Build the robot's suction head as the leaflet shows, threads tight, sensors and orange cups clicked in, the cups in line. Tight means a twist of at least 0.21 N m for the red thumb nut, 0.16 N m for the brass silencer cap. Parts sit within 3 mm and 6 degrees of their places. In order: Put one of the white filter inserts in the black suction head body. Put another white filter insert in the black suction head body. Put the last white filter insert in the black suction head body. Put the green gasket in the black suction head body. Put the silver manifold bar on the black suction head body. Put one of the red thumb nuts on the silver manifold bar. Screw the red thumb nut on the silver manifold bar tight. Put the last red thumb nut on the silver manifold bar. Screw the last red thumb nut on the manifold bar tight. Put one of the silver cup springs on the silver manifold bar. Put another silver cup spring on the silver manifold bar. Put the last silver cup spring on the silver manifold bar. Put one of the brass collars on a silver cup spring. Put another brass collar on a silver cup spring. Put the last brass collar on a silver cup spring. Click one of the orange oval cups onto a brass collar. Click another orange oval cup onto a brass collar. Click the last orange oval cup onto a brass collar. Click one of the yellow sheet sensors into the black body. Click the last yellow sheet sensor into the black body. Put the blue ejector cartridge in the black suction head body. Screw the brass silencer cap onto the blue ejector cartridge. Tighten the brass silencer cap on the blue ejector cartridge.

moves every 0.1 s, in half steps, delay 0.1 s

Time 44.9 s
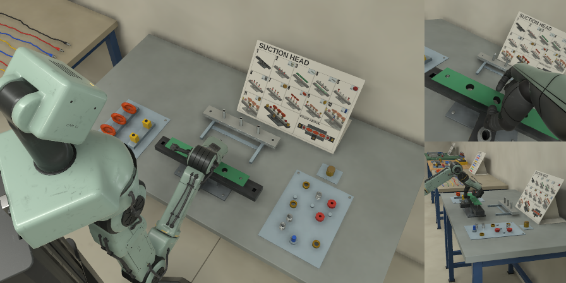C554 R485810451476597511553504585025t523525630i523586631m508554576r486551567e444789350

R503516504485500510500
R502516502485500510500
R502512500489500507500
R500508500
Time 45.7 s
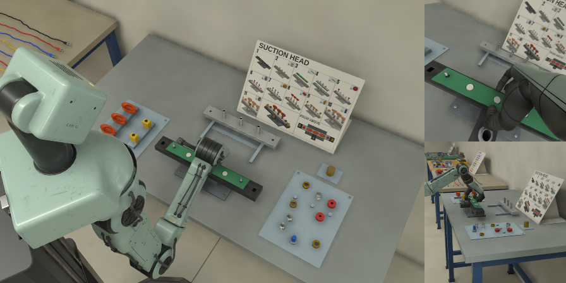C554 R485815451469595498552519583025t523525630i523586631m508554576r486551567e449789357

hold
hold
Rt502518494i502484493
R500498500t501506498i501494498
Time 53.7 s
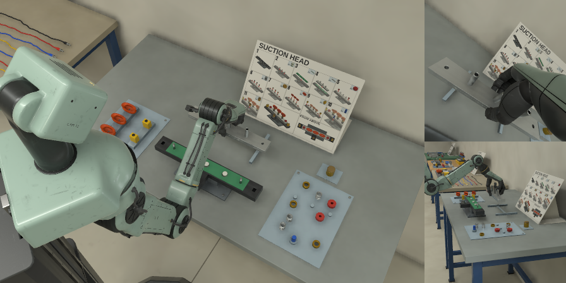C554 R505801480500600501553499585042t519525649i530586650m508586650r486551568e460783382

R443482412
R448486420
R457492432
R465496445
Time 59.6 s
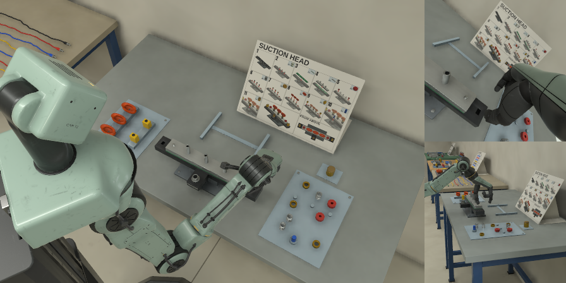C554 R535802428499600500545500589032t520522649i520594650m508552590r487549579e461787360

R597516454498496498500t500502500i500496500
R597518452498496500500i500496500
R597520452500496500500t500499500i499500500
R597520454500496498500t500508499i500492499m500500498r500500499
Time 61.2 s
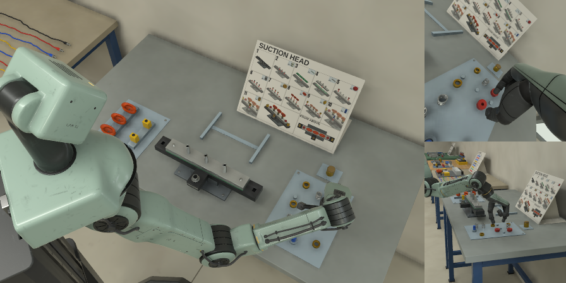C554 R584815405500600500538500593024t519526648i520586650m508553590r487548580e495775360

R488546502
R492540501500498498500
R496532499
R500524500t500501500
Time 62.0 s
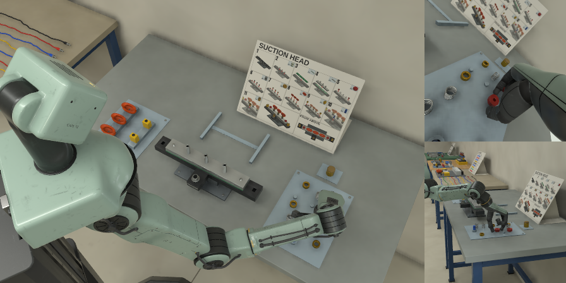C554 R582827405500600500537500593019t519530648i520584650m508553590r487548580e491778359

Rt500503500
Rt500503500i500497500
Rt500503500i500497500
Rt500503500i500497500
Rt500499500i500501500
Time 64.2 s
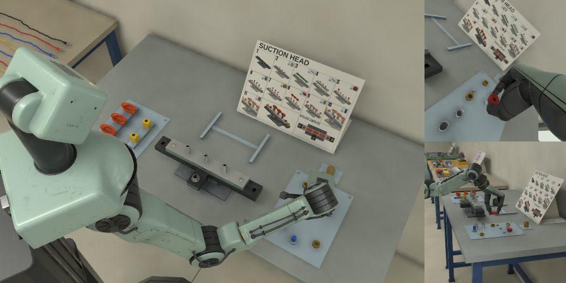C554 R569804412501600500533500594012t520536648i521579650m508554576r486551568e487779361

R416456543500492502500
R413458545500492502500
R411462545500494502500
R409466546500494502500
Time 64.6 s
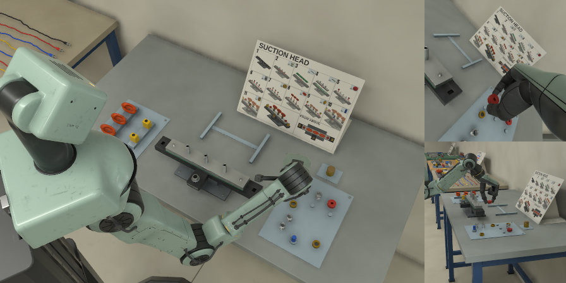C554 R550794421501600500528500596012t520536648i521579650m508554576r486551568e480782363

R409470546500492502500
R409474546499492504500
R409476548501492504500
R407478548500492502500
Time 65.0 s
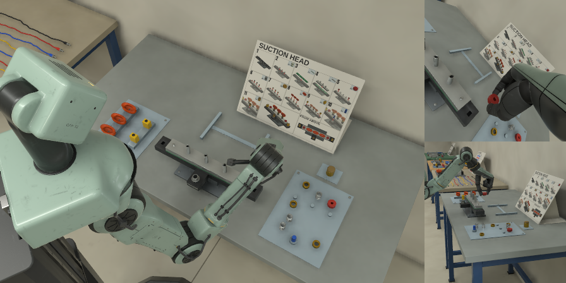C554 R530787431501600500523500597012t520536648i521579650m508554576r486551568e472784366

R407480548500494502500
R407484548502494502500
R407488548502492502500
R407492548500492502500
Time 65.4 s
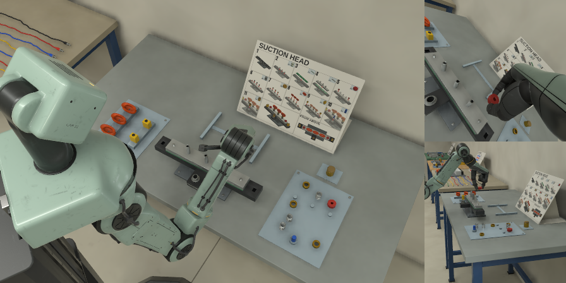C554 R507783443501600500517500599012t520536648i521579650m508554576r486551568e463786369

R407496548500492502500
R407500548502492500500
R405504548502494500500
R405510546502494502500
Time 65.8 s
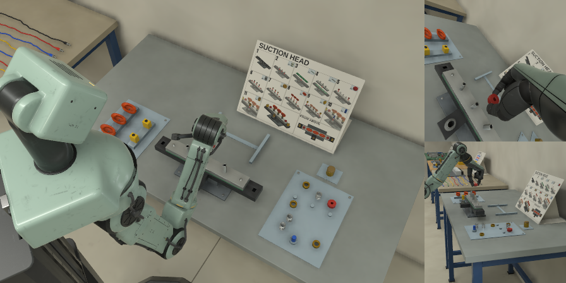C554 R488783452501600499512500599012t520536648i521579650m508554576r486551568e458786370

R409520546502492502500
R413528545502492502500
R422536540502494502500
R433542533500494500500
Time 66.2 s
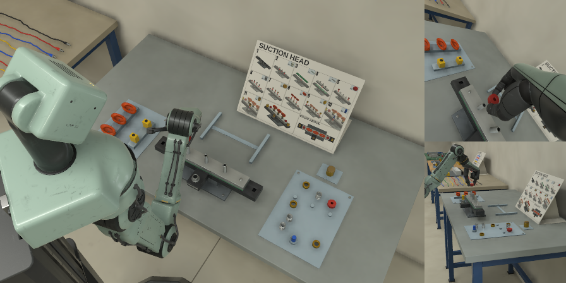C554 R468788462501600499507501600012t520536648i521579650m508554576r486551568e452787371

R448544525500494500500
R463542519502496502500
R476536513
R485526508502498500500
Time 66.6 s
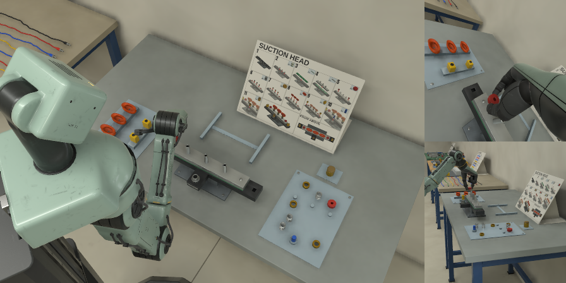C554 R458797468500600499504501600012t520536648i521579650m508554576r486551568e448787368

R494514503
hold
hold
hold
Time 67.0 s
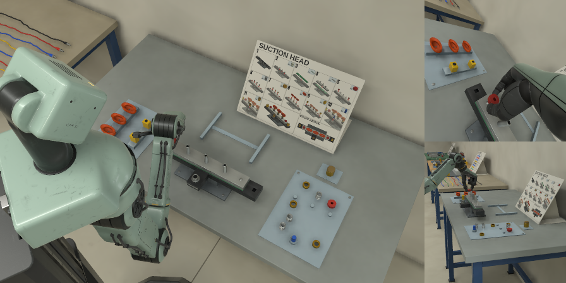C554 R456800468501600500503500600012t520536648i521579650m508554576r486551568e447788366

R502508502
R501516504
R502518502
R502518500
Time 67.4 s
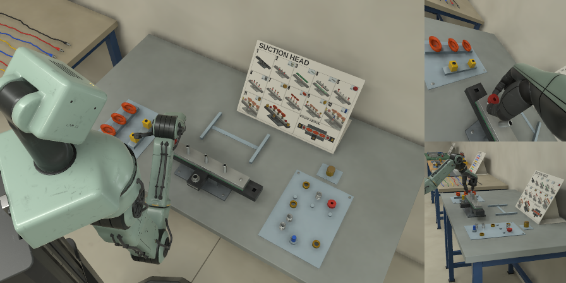C554 R456802469500600500503500600012t520536648i521579650m508554576r486551568e447788366

R500514500
R500510500500504500500
R500506500502526500500
R500502500502550500500
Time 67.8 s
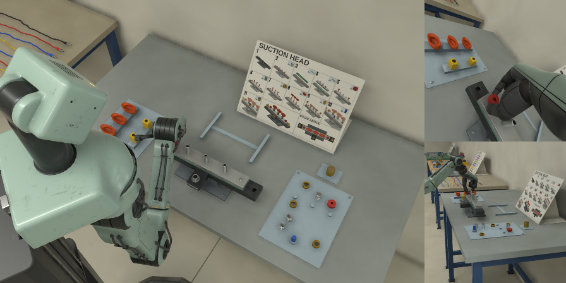C554 R457805469500600500507500600012t520536649i521579649m508554576r486551568e447788364

R500502500500558500500
R500502500500560500500
R500502500500562500500
R500500500498556498500
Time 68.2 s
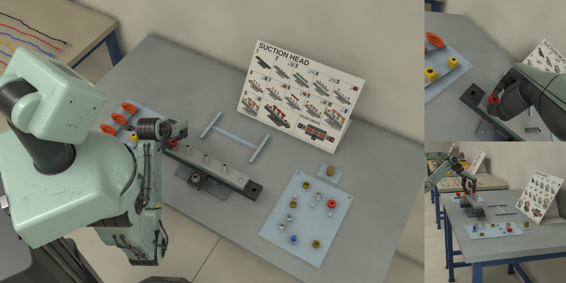C554 R456805469500600501549500587012t520536649i521579649m508554576r486551568e445788364

R500500500498534498500
R502502500500512500500
hold
hold
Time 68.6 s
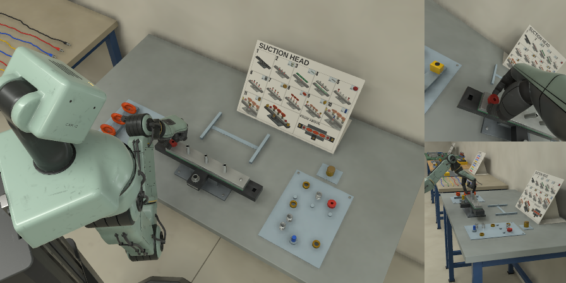C554 R456805469500600500567500574012t520536649i521579649m508554576r486551568e444788367

R500500500t500507498i500494498
Rt499500500i500499500
Rt500499500i500501500
hold
Rt500499500i500501500
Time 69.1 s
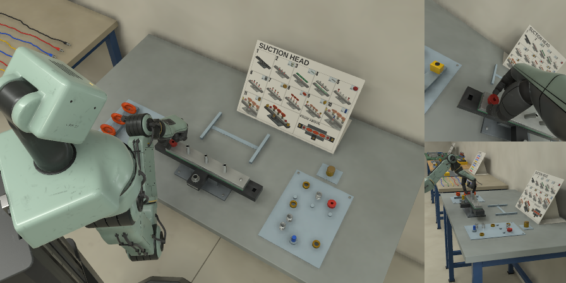C554 R456805469500600500567500575014t520534649i521580650m508554576r486551568e444788367

R504500497
R518502486t500497500i500503500
R531504478
R539502495t500496500m500499504r500498504
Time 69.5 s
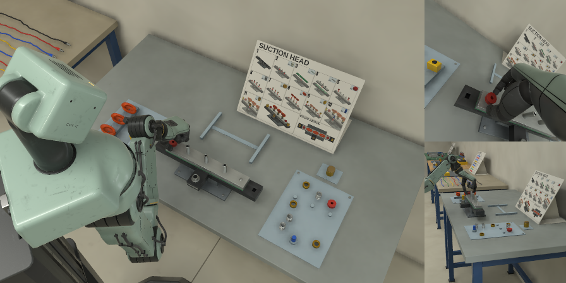C554 R459805467500600500567500575017t520532649i521583650m508554576r486551568e444788366

R538500521i499500500m500498508r500499506
R510500528m500498509r500499506
R481500518m500500507r500499506
R468500510m500500503r500498505
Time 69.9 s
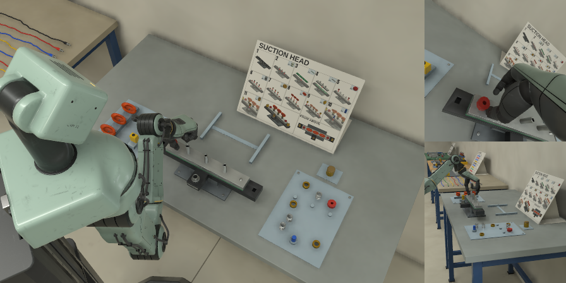C554 R464805470500600500567500575020t517529649i520584650m508552585r487550574e445788368

R464500509m500500503
R471498520500500500500t508501500m500500502
R481500534t509504500
R487500539
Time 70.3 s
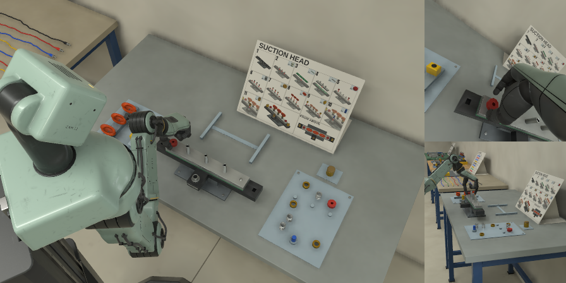C554 R458805473500600500566500575027t517522649i520584650m508552588r487548578e444787370

R484500526t505510499
R462500481t502508499
R443498442t498501500m500501501r500500501
R471498448t497498500
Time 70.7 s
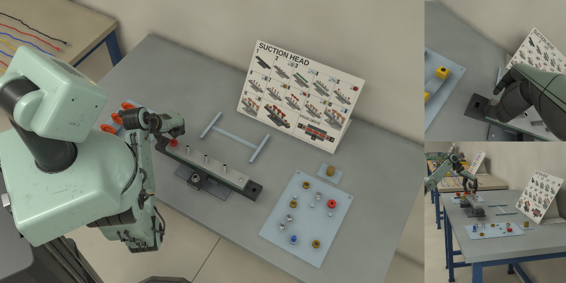C554 R451805473500600500567500575018t523531648i520584650m508552588r487548578e443787373

R509500475t497497500
R531502492
R538502491i498501500
R534502474t499500500
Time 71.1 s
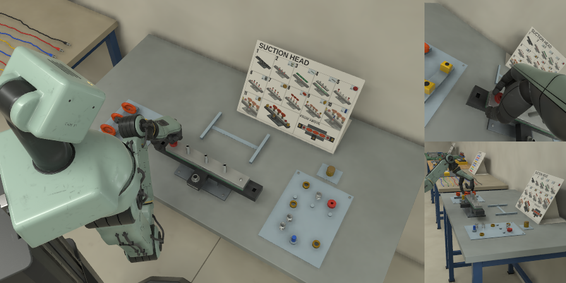C554 R452805469500600500566500575021t520528648i522584650m508553589r487548579e443788367

R523500461i498498500
R513500459
R514500474i500493499
R536502519i500494499
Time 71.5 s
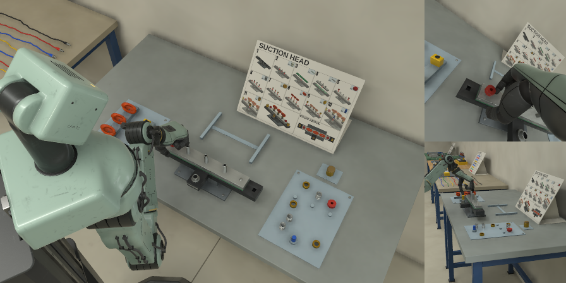C554 R457805462500600500566500575022t519528648i519586650m508553589r487548579e444789361

R555500558i500498500
R532500551i500501500
R491500525i500501500
R468498510
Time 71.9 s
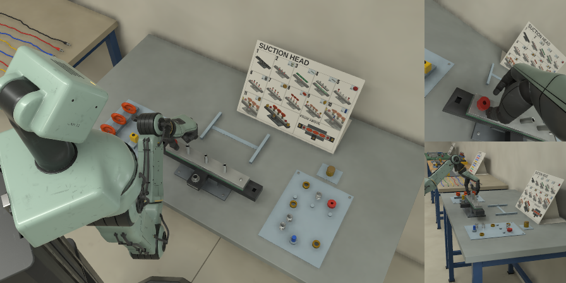C554 R463805470500600499566501575021t515528648i520584650m508553589r487548579e445787369

R464498509t505501500
R471498522
R481500534t508504500
R487500537t508507500
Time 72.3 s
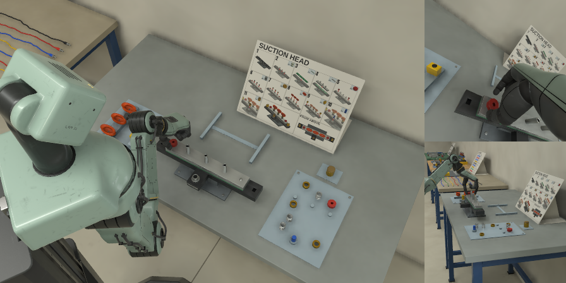C554 R457805474500600499566500575028t518522649i520584650m508553589r487548579e444787372

R486500526t506510500
R462500481t502508499
R443498440t498501500
R471498448t497498500
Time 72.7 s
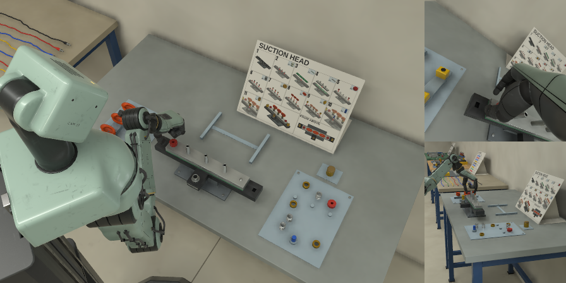C554 R451805473500600500567500575018t523532648i520584650m508553589r487548579e443787373

R511500475t497497500
R533502492t498498500
R538502491
R532502474
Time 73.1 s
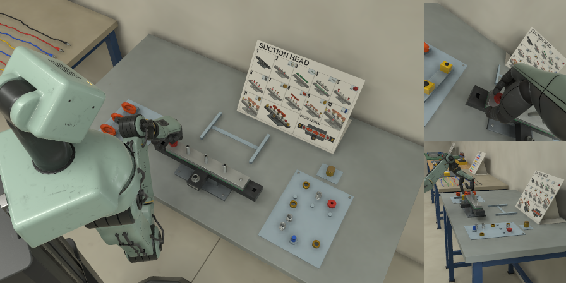C554 R453805469500600500566500575022t520529649i521586650m508553589r487548579e443788366

R521500462i498497500
R513500459
R514500474i500492499
R536500519i500493499
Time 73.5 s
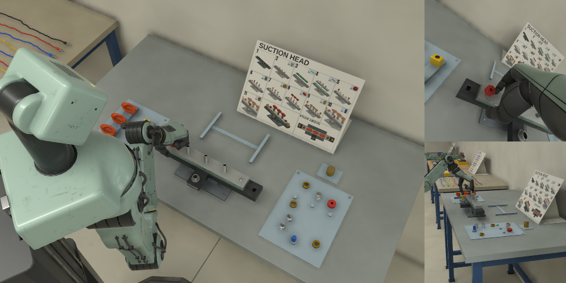C554 R457805462500600500566500575022t520528649i519586651m508553589r487548579e444789361

R555500558i500498500
R532500551i500501500
R491500525
R468498510
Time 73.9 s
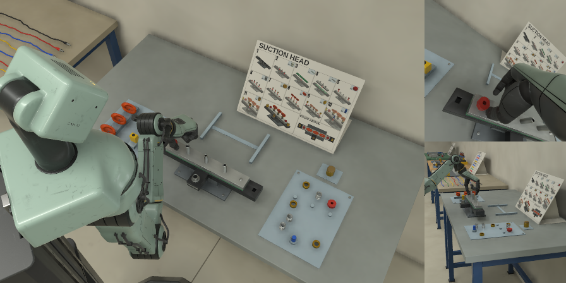C554 R464805470500600499566501575021t517527649i520583650m508553589r487548579e445788368

R464498509
R471500520t507502500
R482502532t508504500
R487500537t508507500
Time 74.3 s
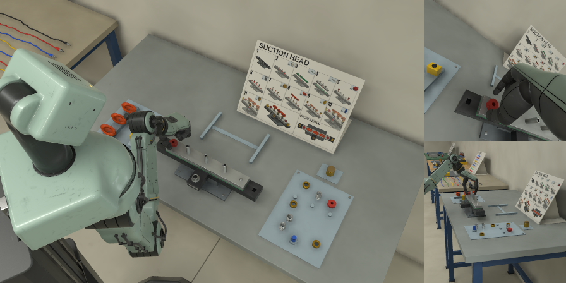C554 R457805473500600499566500575027t516522649i520583650m508553589r487548579e444787370

R484498526t506510499
R462500483t502508499
R445500442t498501500
R473498448t497498500
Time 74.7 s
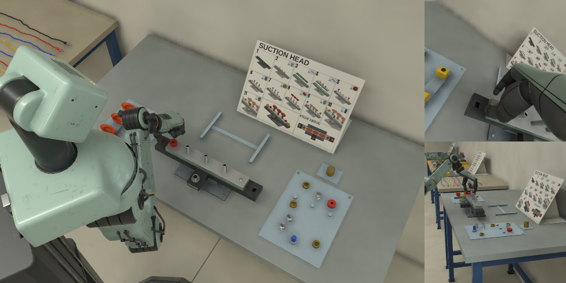C554 R450805471500600500567500575018t523531648i520583650m508553589r487548579e442787370

R509498475t497497500
R531502492
R538502491
R534502474
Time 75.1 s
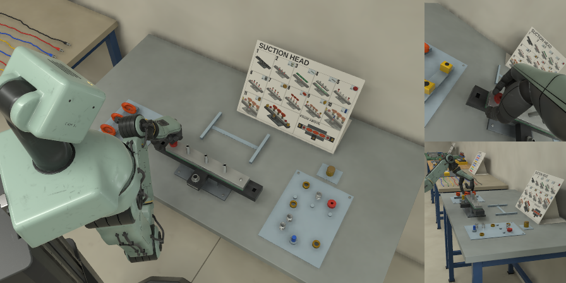C554 R452805469500600500566500575021t520528648i521585650m508553589r487548579e443788367

R521500460i498498499
R513500459i498495499
R510500471i499492499
R518502502i500493499
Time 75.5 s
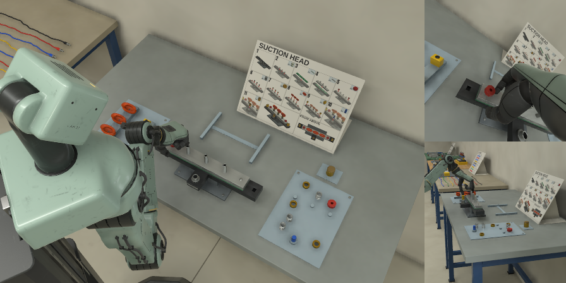C554 R457805462500600500566500575022t520528648i519586650m508553589r487548579e444789361

R529500528i500498500
R521500525i500501500
R509500509
hold
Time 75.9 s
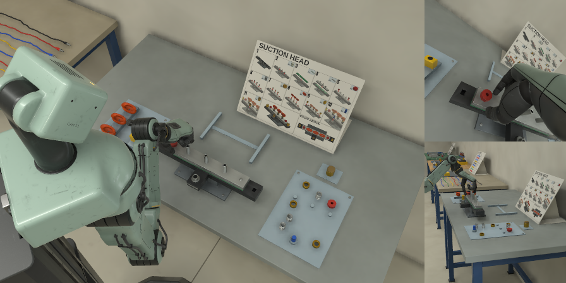C554 R461805465500600499566501575021t520528648i520583650m508553589r487548579e444788364

R498498498
hold
hold
R518500517
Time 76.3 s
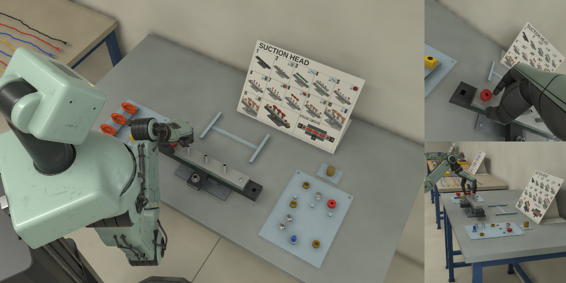C554 R461805465500600500566500575021t520528648i520584650m508553589r487548579e444788364

R530500530
R511500526
R484500516
R468500510
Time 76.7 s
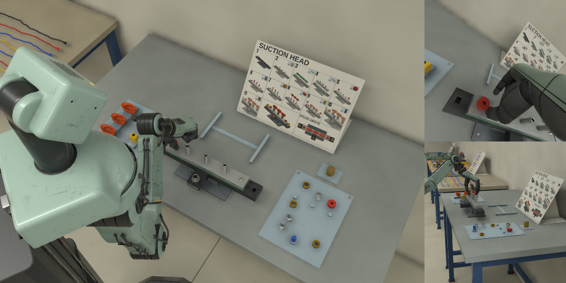C554 R464805470500600499567501575021t518528648i520584650m508553589r487548579e445788368

R464500511
R471500522t507501501
R482500532t509504500
R487500535t508508500
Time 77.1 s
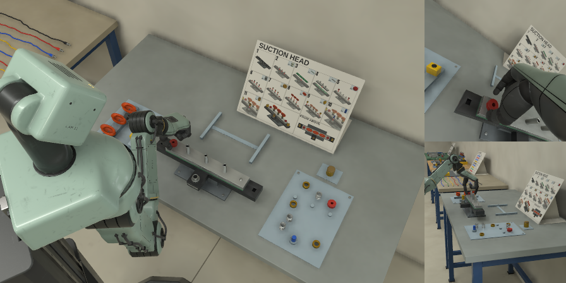C554 R458805473500600499566500575028t516521649i520584650m508553589r487548579e444787371

R484500526t506510499
R462500483t502508499
R443498442t498501500
R471498448t497498500
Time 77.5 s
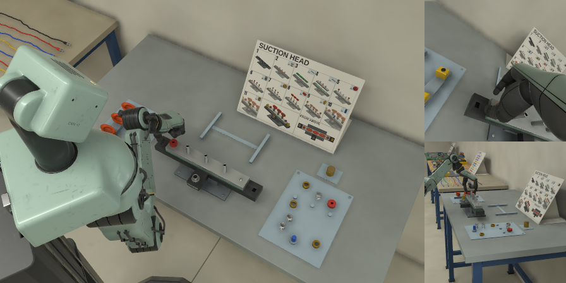C554 R451805473500600500567500575018t523531648i520584650m508553589r487548579e442787373

R511500475t497497500
R533502492
R538502491
R532500474t499500500i498500500
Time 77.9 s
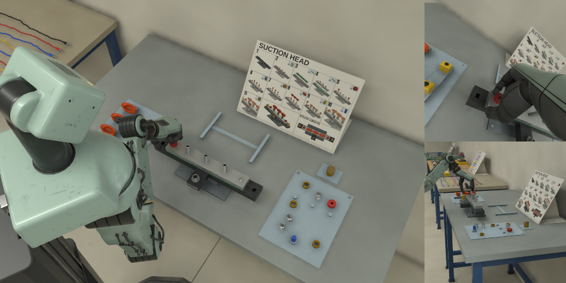C554 R452805469500600500566500575022t520528649i521585650m508553589r487548579e443788367

R521500462
R513500459
R514500474i500492499
R536502517i500493499
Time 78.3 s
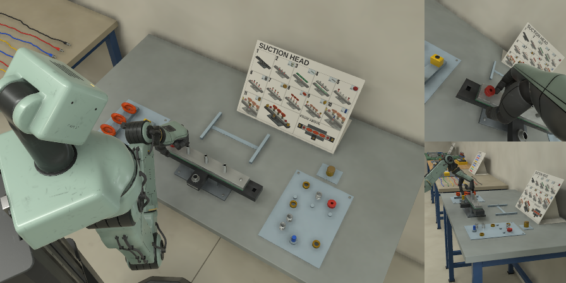C554 R457805462500600500566500575022t519528649i519586650m508553589r487548579e444789361

R555500558i500498500
R530500550i500501500
R491500525
R470498510
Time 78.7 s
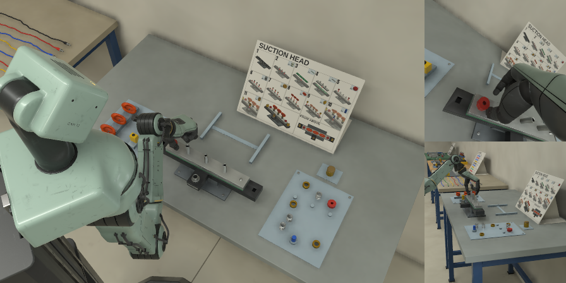C554 R463805470500600499566501575021t515528648i520583650m508553589r487548579e445787369

R464498509t505501500
R471500522
R481500534t509504500
R487500537t508507500
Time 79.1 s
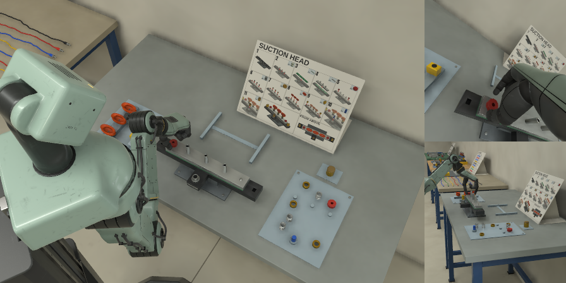C554 R457805474500600499566500575028t518521649i520583650m508553589r487548579e444787372

R484500526t506510499
R462500481t502508499
R443498442t498501500
R471498448t496498500
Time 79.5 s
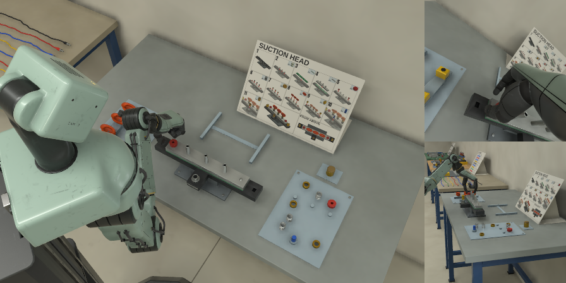C554 R451805473500600500567500575018t524531648i520584650m508553589r487548579e443787373

R511500475
R533502492t498498500
R538502491
R532502474i498501500
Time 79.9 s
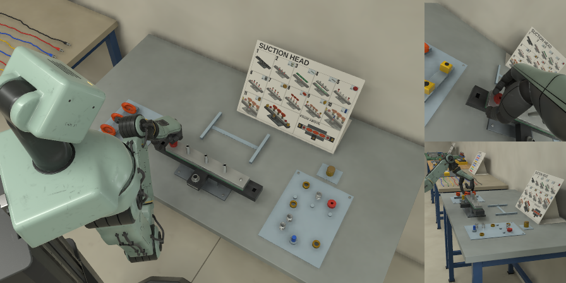C554 R452805469500600500566500575021t520529648i521585650m508553589r487548579e443788367

R521500460i498498500
R513500459i499494500
R514500474i500492499
R536500519i500493499
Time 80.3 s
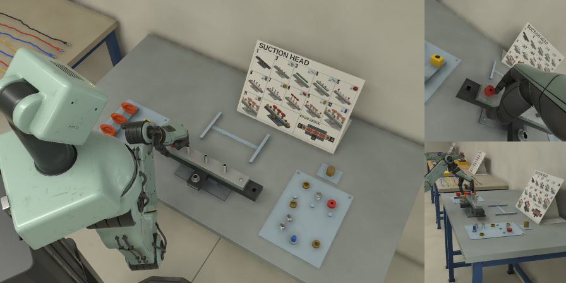C554 R457805462500600500566500575022t519528648i519586650m508553589r487548579e444789361

R555500558i500498499
R532500551i500501500
R493500525
R468498510
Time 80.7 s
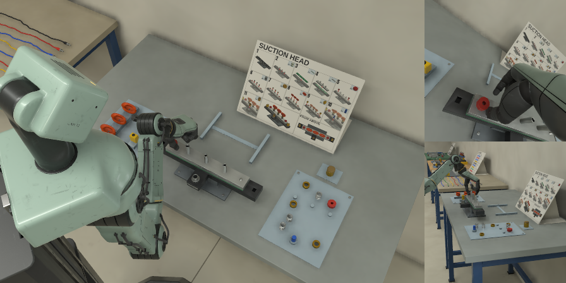C554 R464805470500600499566501575021t518527648i520583650m508553589r487548579e445788368

R464498509
R471500522t507502501
R481502534t508504500
R487500537t509507500
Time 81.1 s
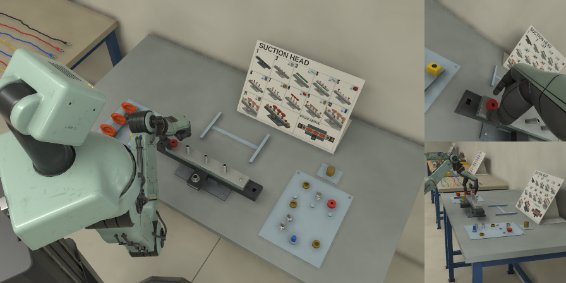C554 R457805473500600499566500575027t516522649i520583650m508553589r487548579e444787370

R484500526t506510499
R462500481t502508499
R445498440t498501500
R471498448t496498500
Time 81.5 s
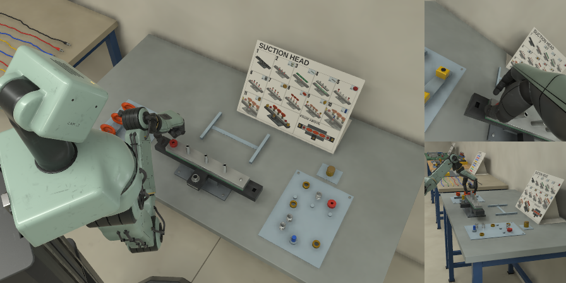C554 R450805471500600500567500575018t523531648i520583650m508553589r487548579e442787370

R509500475
R533502492
R538502491
R534502474
